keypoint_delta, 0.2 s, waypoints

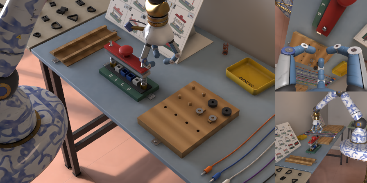R 26 841 1054, 0 100 0, 76 0 65, 32, tips 0 -25 132, 20 12 131, -20 12 131. Base. Camera 988, -3 67 74, 100 5 0

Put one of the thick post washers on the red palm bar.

R539519466509501506495500494t500504498i493496497m507496497 B500500500
